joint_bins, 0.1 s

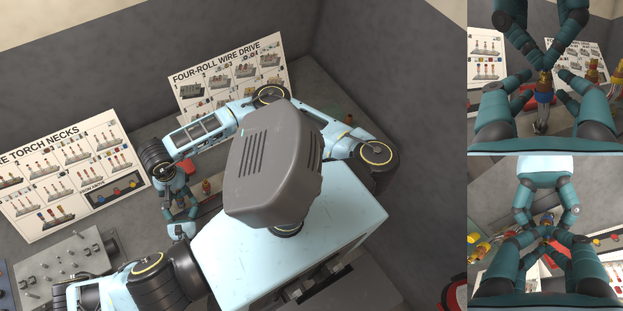R joints 80 -9 -92 82 -101 93 -155, 366 120 164, 4 -9 -100, 41 91 -6, 0, tips 18 -4 130, 19 6 130, -19 4 131, -19 -5 131. L joints 36 49 -116 108 -91 -84 -140, 368 118 119, 90 -38 22, -39 -92 0, 38, tips 19 27 131, 19 -27 131, -19 -27 131, -19 27 131. Torso joints 780. Base. Camera -88 165 1079, 45 -23 -86, -49 -87 -2

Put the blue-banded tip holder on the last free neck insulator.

128 128 128 128 128 128 128 0 128 128 128 128 128 128 128 128 128 128 128 128 128 128 128 128 128 128 128 62 128 128 128 128 128 128 128 128 128 128 128 128 128 128 128 128
